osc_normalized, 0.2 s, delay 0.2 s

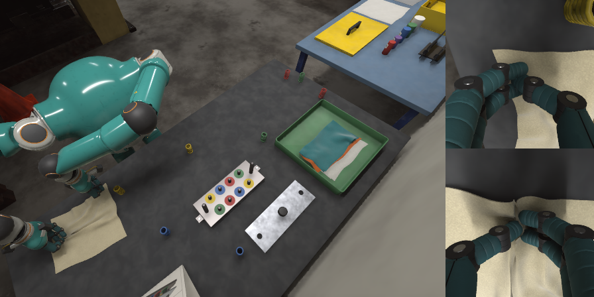R 330 -400 15, -2 0 -100, -100 4 2, 0, tips 0 -5 142, 12 7 144, -12 8 145. L 252 -217 25, -4 0 -100, 99 -10 -4, 0, tips 0 0 142, 12 0 144, -12 0 144. Base. Camera 804 19 777, -43 29 -86, 64 77 -5

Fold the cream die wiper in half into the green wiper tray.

[0.000, 0.000, 0.000, 0.000, 0.000, 0.000, 1.00, 0.000, 0.000, 0.000, 0.000, 0.000, 0.000, 0.000, 0.000, 0.000, 0.072, 0.000, 0.051, 0.000, 0.000, 0.000, 1.00, 0.000, 0.160, 0.079, 0.000, -0.138, 0.057, 0.000, -0.137, 0.059, 0.000, 0.000, 0.000]
